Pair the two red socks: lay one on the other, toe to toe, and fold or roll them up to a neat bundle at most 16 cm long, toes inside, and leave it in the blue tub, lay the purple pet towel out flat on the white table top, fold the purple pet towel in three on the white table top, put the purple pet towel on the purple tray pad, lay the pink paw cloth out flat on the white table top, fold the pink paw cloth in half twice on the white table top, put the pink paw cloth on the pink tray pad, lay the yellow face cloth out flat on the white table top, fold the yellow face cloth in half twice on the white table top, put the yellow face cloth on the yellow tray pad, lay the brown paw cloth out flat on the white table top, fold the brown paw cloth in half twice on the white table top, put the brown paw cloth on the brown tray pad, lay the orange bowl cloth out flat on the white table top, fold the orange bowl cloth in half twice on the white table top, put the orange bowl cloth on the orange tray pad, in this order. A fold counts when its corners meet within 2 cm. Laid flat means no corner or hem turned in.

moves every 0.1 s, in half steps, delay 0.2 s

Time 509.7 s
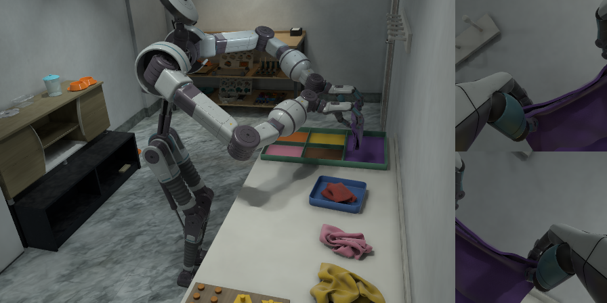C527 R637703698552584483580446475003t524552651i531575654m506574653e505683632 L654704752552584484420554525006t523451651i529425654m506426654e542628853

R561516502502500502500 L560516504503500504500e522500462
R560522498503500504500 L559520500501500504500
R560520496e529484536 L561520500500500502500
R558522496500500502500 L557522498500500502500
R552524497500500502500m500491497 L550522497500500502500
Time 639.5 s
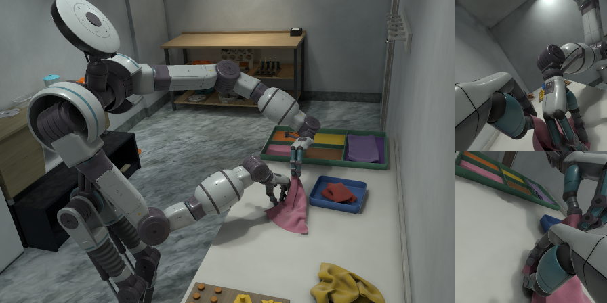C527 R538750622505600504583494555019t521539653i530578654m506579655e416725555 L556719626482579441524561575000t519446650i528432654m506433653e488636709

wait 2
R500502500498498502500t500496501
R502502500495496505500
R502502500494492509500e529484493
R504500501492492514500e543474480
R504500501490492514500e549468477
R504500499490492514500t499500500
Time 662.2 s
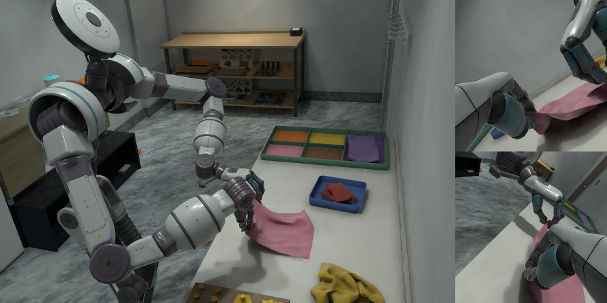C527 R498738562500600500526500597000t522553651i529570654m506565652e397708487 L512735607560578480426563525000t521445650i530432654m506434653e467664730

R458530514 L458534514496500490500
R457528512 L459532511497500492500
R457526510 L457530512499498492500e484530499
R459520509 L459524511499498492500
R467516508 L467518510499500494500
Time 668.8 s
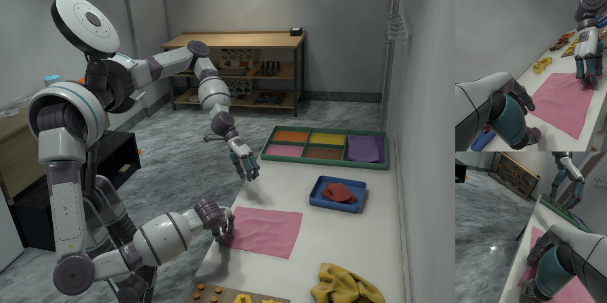C527 R479749567504599513535486593038t521529653i530587655m506588655e372713484 L505721629516597480439526575038t521471653i530413655m506412655e452621757

R494502489
R494502487t500497501
R493502485
R493502485
R491504485
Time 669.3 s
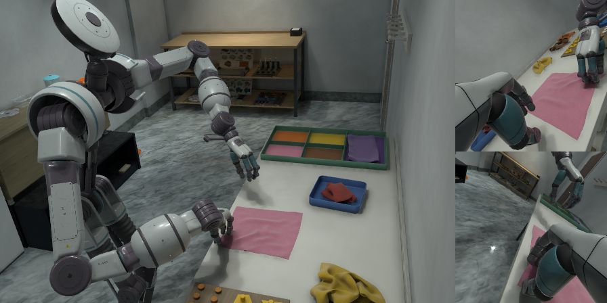C527 R478749564504599513535486593037t521530653i530587655m506588655e370713483 L505721629516597480439526575038t521471653i530413655m506412655e452621757

R491504485
R494504487t500496501
R494504489
R496504490
Rt500495500
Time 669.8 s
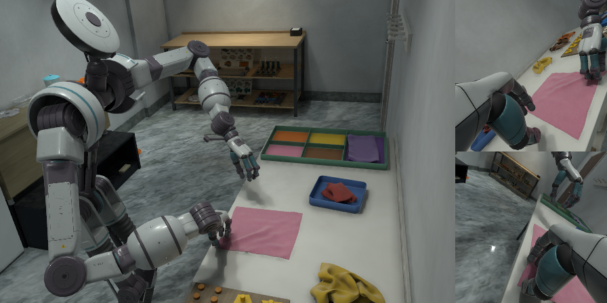C527 R476749561504599513535486593037t521530653i530587655m506588655e368711480 L505721629516597480439526575038t521471653i530413655m506412655e452621757

hold
hold
Rt500495501
R500502498t500495501 L502500498
R500498498 L507500495502506502500e507498495
R500494500500500500500t501495501i500501500 L513500492504512501500t500501500i500499500
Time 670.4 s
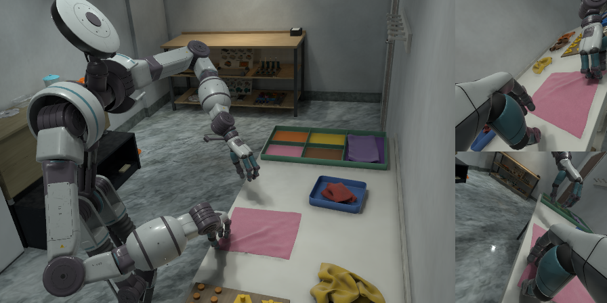C527 R475749560504599513535487593039t521529653i530587655m506588655e367711480 L505721629516597480439526575038t521471653i530413655m506412655e452621757

R502486500498500500500t501496500 L522502484505520503500e534472472
R502482500498498500500t501500500 L525502479505522503500
R502488500498498500500t500503499 L520502484505514503500e530478474
Rt500504500 Le506506497
Le492522510
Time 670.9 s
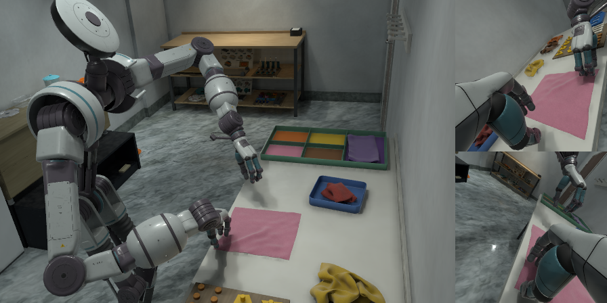C527 R476746560504599511535488593043t522524654i530588655m506588655e368710479 L509722626512597481450522584039t521471653i530413655m506412655e458616752

R498496500 Le486524513
Le486526513
Le486526513
Le486526511
Re499506504 L500500500e486526511
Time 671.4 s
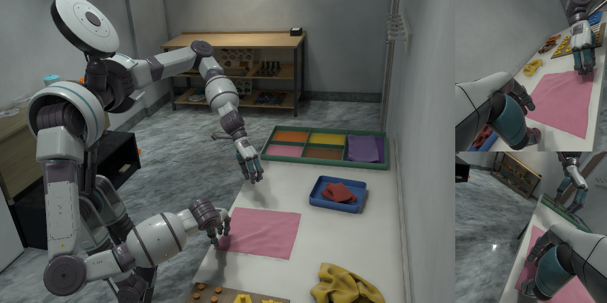C527 R475746560504599511534488593040t522528654i530588655m506588655e369709479 L509722625511598482450521584039t521472653i530412655m506412655e457622753

Le486526511
Le488530510
Le486528511
R500502500 Le485530509
Le485528509
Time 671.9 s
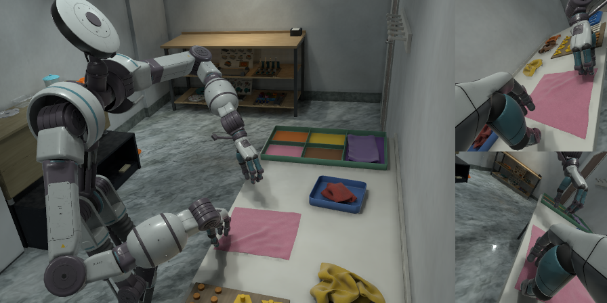C527 R475746560504599511534488593040t522528654i530588655m506588655e368710480 L509722626511598482450521584039t521472653i530412655m506412655e453629755

Le485526507
Le485530507
Le485528507
Le487528506
Le487528506
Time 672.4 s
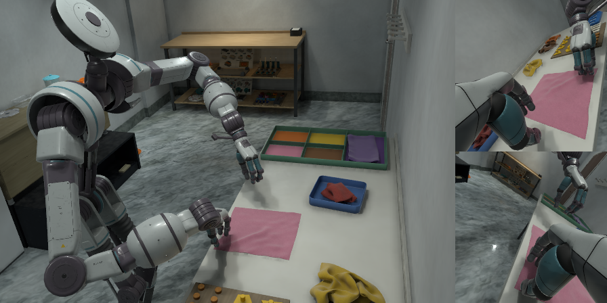C527 R475746560504599511534488593040t522528654i530588655m506588655e368710480 L509722625511598482450521584039t521472653i530412655m506412655e450636757

Le485528505
Le485528505
Le484528503
Le486532502
Le486528502
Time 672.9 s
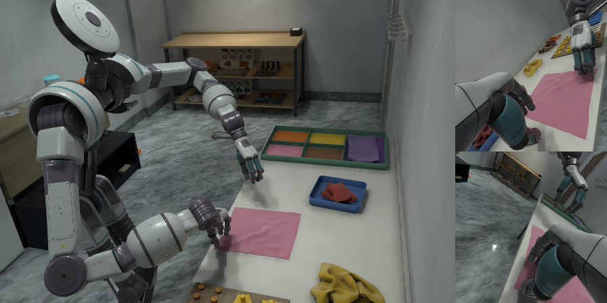C527 R475746560504599511534488593040t522528654i530588655m506588655e368710480 L509722625510598482450521584039t521472653i530412655m506412655e446643758

Le486530502
Le484530503
Le484530501
Le484530501
Le484532501
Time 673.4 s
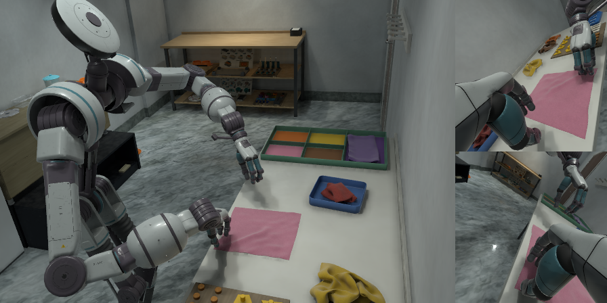C527 R475746560504599511534488593040t522528654i530588655m506588655e368710480 L509722625511598482450521584039t521472653i530412655m506412655e442651758

Le484534499
Le484534499
Le483532497
Le483536497
R500496500 L506500497502504500500m500499500e490536490
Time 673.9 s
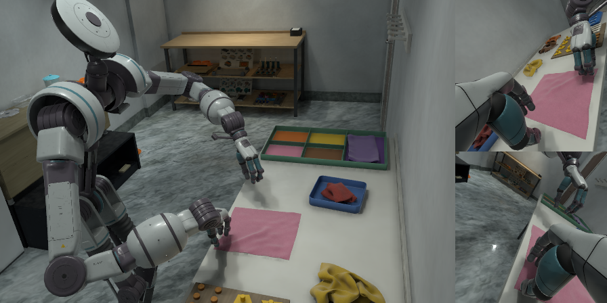C527 R475746560504599511534488593040t522528654i530588655m506588655e368710480 L509722625510598482450521584039t521472653i530412655m506412655e438660758

R500490500498500500500 L517506483504516501500e516536473
R502480502496498501500 L533504468507526503500
R505480503496498503500 L541508458509530505500
R507480507496498503500 L547508453509530503500
R511480514496498501500 L550508447509530503500
